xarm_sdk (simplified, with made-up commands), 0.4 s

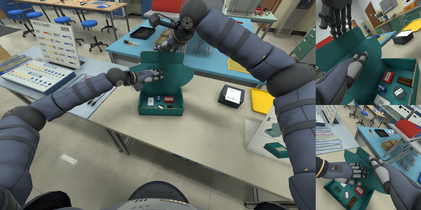R 594 -11 296, -11 13 -99, 97 23 -8, 31, tips 56 104 74, 27 146 94, 5 155 100, -17 147 95, -40 123 85. L 605 51 152, 20 -31 -93, -73 59 -35, 30, tips 56 -104 74, 27 -143 97, 4 -153 102, -16 -143 99, -40 -122 85. Base. Head 2 50. Camera 124 4 586, 64 3 -77, 4 -100 0
right.set_servo_cartesian([594.4, -10.9, 296.4, -175.3, -8.6, 102.9])
right.set_gripper_position(277)
right.move_thumb(55.9, 104.0, 74.1)
right.move_index(26.8, 145.9, 93.9)
right.move_middle(4.6, 154.6, 99.9)
right.move_ring(-17.4, 147.1, 94.5)
right.move_little(-40.1, 122.6, 85.3)
left.set_servo_cartesian([604.9, 51.2, 151.9, -159.3, -6.4, -131.2])
left.set_gripper_position(261)
left.move_thumb(55.9, -103.7, 74.3)
left.move_index(27.0, -143.0, 96.9)
left.move_middle(4.4, -153.4, 102.2)
left.move_ring(-15.9, -143.2, 98.7)
left.move_little(-39.7, -122.4, 85.4)
base.move(0.0, 0.0, 0.0)
head.move(2.4, 50.5)

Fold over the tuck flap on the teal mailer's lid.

right.set_servo_cartesian([560.8, -15.6, 269.8, -174.3, -8.5, 102.7])
right.set_gripper_position(253)
right.move_thumb(55.5, 103.9, 74.4)
right.move_index(26.7, 142.6, 97.2)
right.move_middle(3.7, 151.9, 102.9)
right.move_ring(-18.3, 144.0, 98.5)
left.set_servo_cartesian([607.9, 51.5, 149.1, -159.7, -6.6, -131.1])
left.move_thumb(56.0, -103.6, 74.4)
left.move_middle(4.5, -152.7, 102.7)
left.move_ring(-18.8, -144.8, 97.2)
left.move_little(-40.0, -121.8, 85.9)
